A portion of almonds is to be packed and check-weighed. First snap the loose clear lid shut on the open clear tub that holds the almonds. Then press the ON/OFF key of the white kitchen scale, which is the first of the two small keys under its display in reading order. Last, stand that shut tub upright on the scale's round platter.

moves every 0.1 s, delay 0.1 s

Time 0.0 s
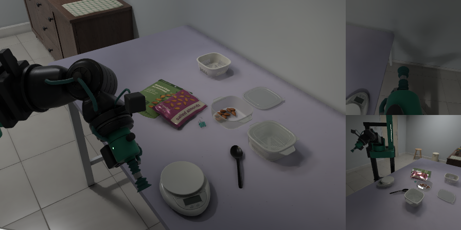C538 R490600328546554430436466431040e443580366

hold
R503503506502499500500
R509506516505498500500
R516510527508498499500
R522514536511497498500
R525517542513496498500
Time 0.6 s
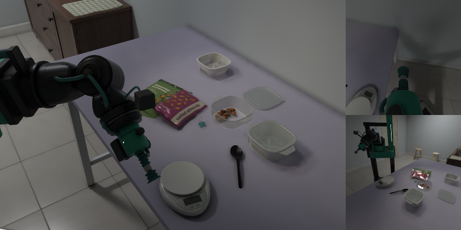C538 R496604338549561438438475426040e448580371

R526517545513495499500
R527517547513495499500
R527518547514496498500
R527518546514496498500
R527517546513496498500
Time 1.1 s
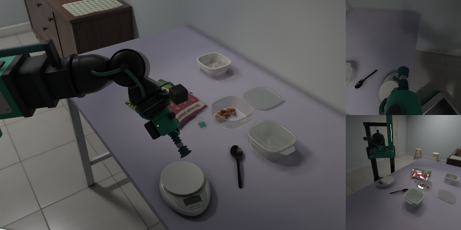C538 R508613360555571456443493418040e456582380

R527517547512495499500
R527518548512495499500
R527517546512496498500
R527517546512497498500
R527516547511497499500
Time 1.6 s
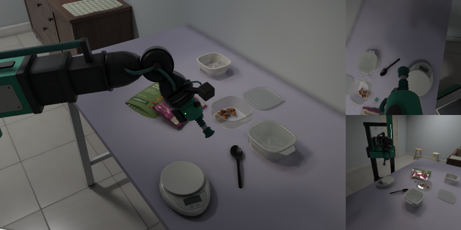C538 R524623387560577477449514415040e470588395

R528516548511496499500
R527515547510496499500
R527514547510496499500
R528514548510497499500
R528514548510497499500
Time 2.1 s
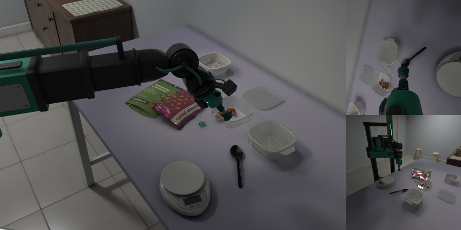C538 R538631412562579495455530416040e484594409

R528513548509497500500
R528513548508497501500
R527513547507498502500
R527513547506499504500
R527513548504499506500
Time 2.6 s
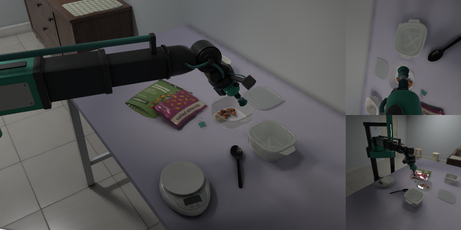C538 R553638437559580508457540419040e500599426

R528514548503499509500
R528514547502499512500
R528515547500499514500
R527517546498499516500
R525518544497500518500
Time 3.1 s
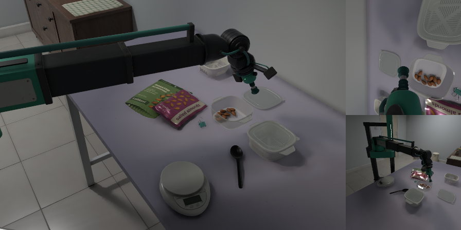C538 R567646462541591510450531419040e524602448

R524518542496500519500
R523519538496500519500
R520519534496500518500
R517519529496500516500
R513518522496500513500
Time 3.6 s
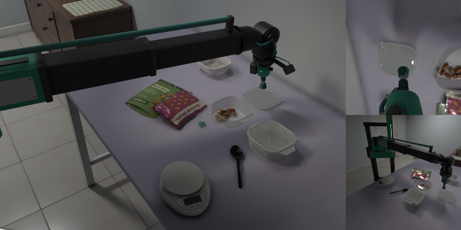C538 R578656481509600503443508418040e551607470

R508517514497501509500
R504513508499501505500
R501508504
R501503501
R500501500
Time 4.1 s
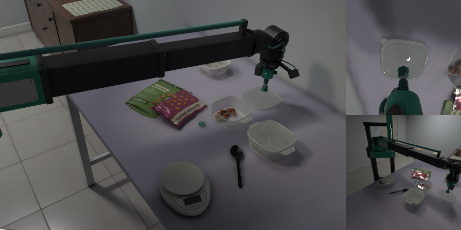C538 R581662486500600500442500418040e558612475

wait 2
R500501500
R500509500
R499516500500500501460
R499518500
R500514500
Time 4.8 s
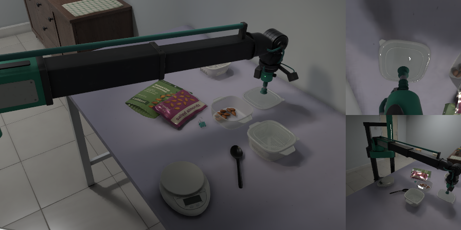C538 R580666486500600500442500418040e558617475

R500510500
R500507500
hold
R500503500
hold
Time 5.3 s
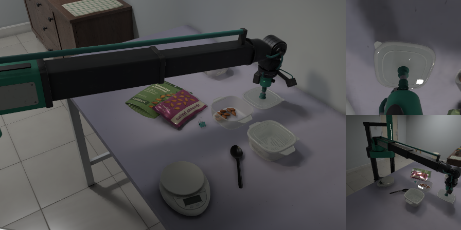C538 R580670486500600500442500418000e558619475

hold
R500496500
R499487499
R496473497
R494464494
R493468493
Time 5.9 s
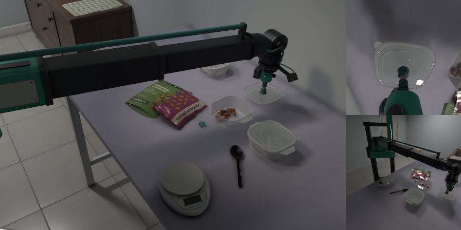C538 R579660484500600500442500418000e556611474

R493478494
R496490496
R499496498
hold
R500500500
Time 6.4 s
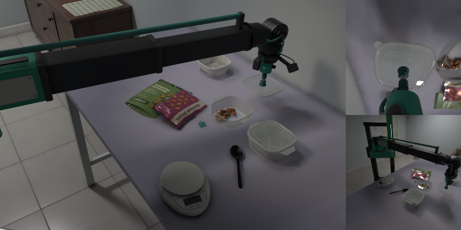C538 R577654483500600500442500418000e555605472

R499499499
R492495493
R483490485500499500500
R473488476
R466489470
R461494466
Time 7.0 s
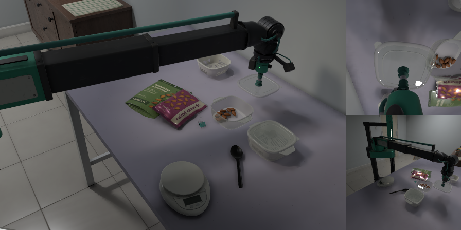C538 R569650475500600500443500418000e544601464

R460498465500499500500
R464501468
R470504473
R479508481
R487510488
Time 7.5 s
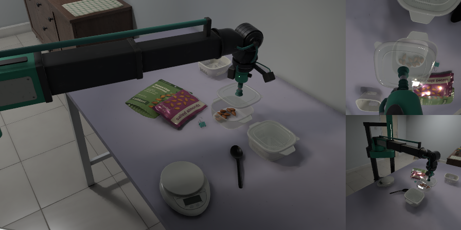C538 R552650460500600501444500417000e529601451

R494508494
R498505498
hold
hold
hold
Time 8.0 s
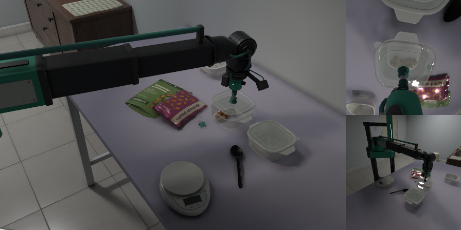C538 R548653457500600500444500417000e525605448

R501507501
R501515501
R500516500
R500512500
R500509500
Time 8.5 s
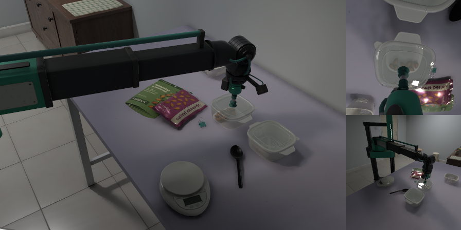C538 R548658457500600500444500417000e525609448

R500511500
R500514500
R500515500
R500513500
hold
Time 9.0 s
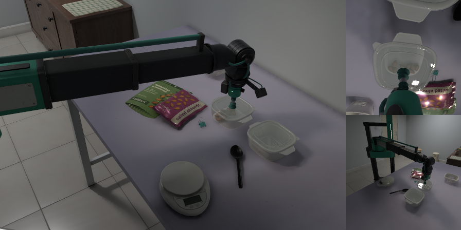C538 R549660457500600500444500417000e525611448

hold
hold
R500506500
R500502500
R500498500
R500495500
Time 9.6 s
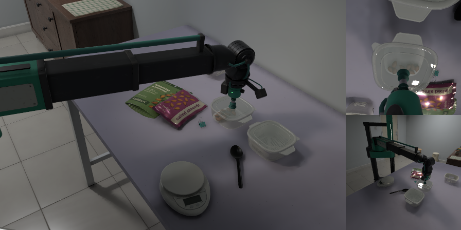C538 R549660457500600500444500417000e525611448

R500494500
R500496500
R500498500
hold
hold
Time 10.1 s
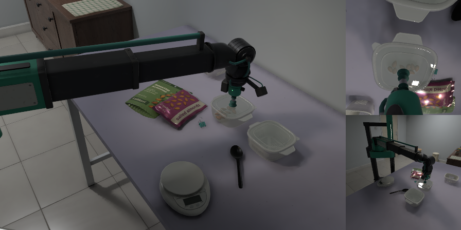C538 R549659457500600500444500417000e525609448

hold
R500502500
R500504500
R500505500
R500504500500500500530
hold
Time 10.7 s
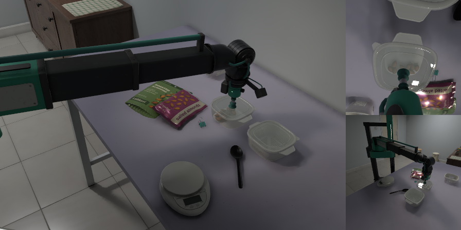C538 R548660457500600500444500417000e525611448

hold
hold
hold
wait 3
R500499500
R500494499500500499500
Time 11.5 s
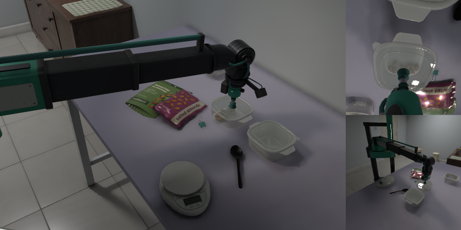C538 R548660457500600500444500417040e525611448

R499486497501500497500
R498479494501501495500
R496475490503502490500
R494477486504503486500
R493479482506504484500
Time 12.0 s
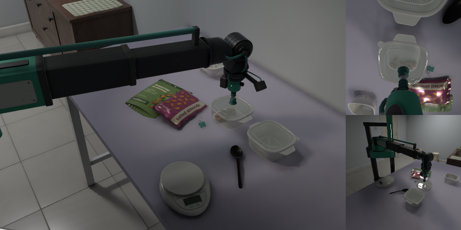C538 R548652455508600502443506418040e521604445

R492484480506505483500
R492489478506505483500
R491491476506505482500
R491492474507505483500
R489493471507506483500
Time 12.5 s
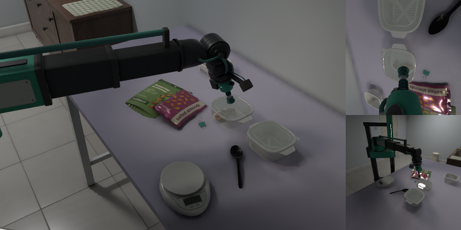C538 R543644443540591511443535426040e498600428

R486494463507507485500
R483495457506509487500
R482496452506510491500
R481497450505510495500
R481499450503510499500
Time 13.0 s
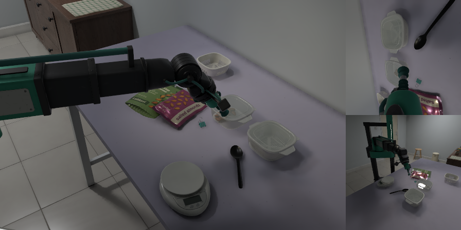C538 R535641422561578514443556440040e480603408

R481500450502511501500
R481501449502511502500
R481502448502511502500
R481505449502511501500
R481508450502511501500
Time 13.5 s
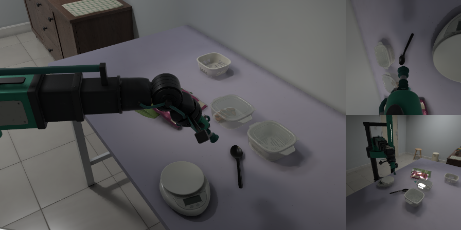C538 R525642395562578505431557455040e469603388

R481512451501510501500
R482517453501510501500
R484521459501509501500
R488522468501507500500
R493520480500505500500
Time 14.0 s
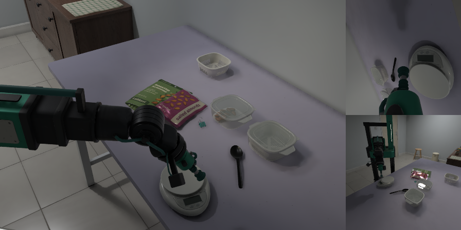C538 R516650371561579497424557469040e461611373

R496517489500503500500
R498512496
R499506498
R500502500
hold
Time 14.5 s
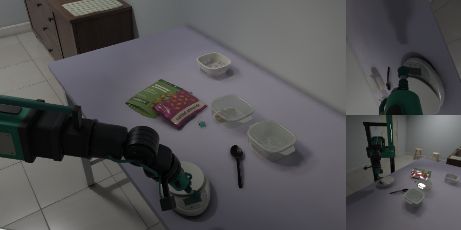C538 R514656367561579495423558472040e460615371

hold
hold
R500509500
R500517499
R500517499
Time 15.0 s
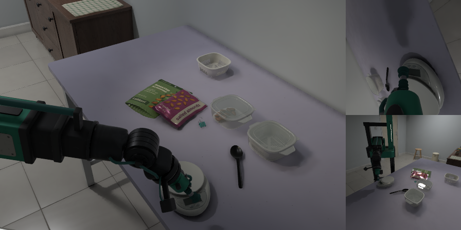C538 R514660367561579495423557472040e460618371

R500512500
R500509500
R500507500
hold
hold
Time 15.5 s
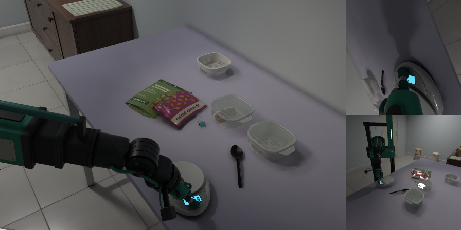C538 R514664367561579495423558472040e460622371

hold
R501489501
R502476504
R505465513500498500500
R508461522500496500500
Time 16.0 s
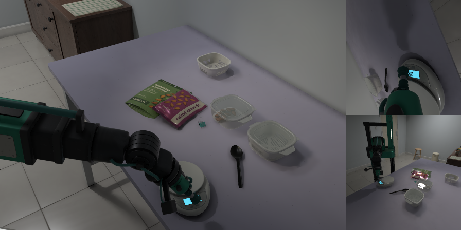C538 R515656369561579496423557471040e461614373

R513465533501495500500
R516472542501494499500
R518480548501493499500
R519486551501492499500
R520492550501492499500
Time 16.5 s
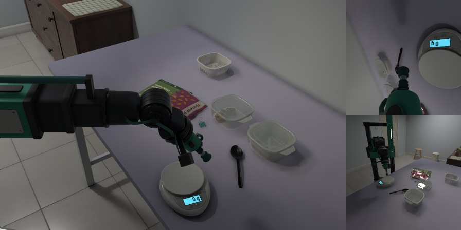C538 R523642391562579503428558463040e469604388

R520495552501492499500
R520497552501493499500
R519499552500493499500
R519500551500492500500
R520501553499492502500
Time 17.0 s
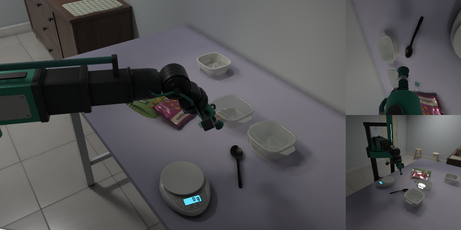C538 R534641418561578512434559454040e479603407

R520502552498493506500
R519503548496493511500
R516504541495494514500
R514505536494495517500
R511506529494496518500
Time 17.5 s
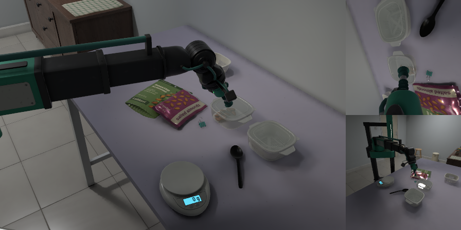C538 R543643442543589512429542443040e498600429

R510506525494497518500
R508507522495497518500
R508507521495497518500
R507509518495497517500
R506510515495498515500
